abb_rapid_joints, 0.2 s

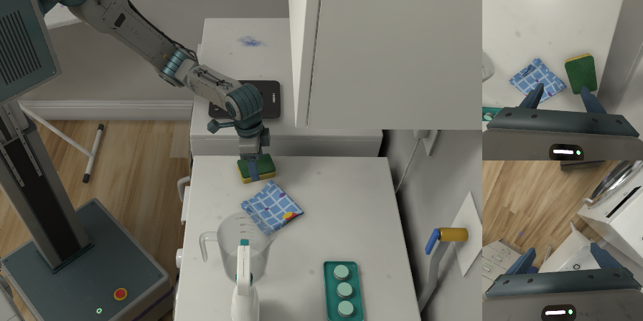R joints 48 0 68 0 -115 0, 724 -239 180, 0 0 -100, 0 100 0, 110. L joints 6 32 109 31 -104 49, 499 420 86, 15 5 -99, -64 77 -6, 74. Torso joints 865. Camera 1110 -179 1102, -48 43 -76, 69 73 -2
T_ROB_R: MoveAbsJ [47.8,0.0,67.5,-0.1,-115.3,0.0], vmax, fine, tool0;
T_ROB_R: g_MoveTo 110.0;
T_ROB_L: MoveAbsJ [6.5,32.5,108.7,30.5,-103.8,49.3], vmax, fine, tool0;
T_ROB_L: g_MoveTo 74.5;
Set_torso [864.6];

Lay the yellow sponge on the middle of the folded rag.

T_ROB_R: MoveAbsJ [47.7,0.0,67.7,-0.1,-115.4,-0.1], vmax, fine, tool0;
T_ROB_L: MoveAbsJ [6.4,38.1,107.7,39.2,-108.2,68.1], vmax, fine, tool0;
T_ROB_L: g_MoveTo 87.0;
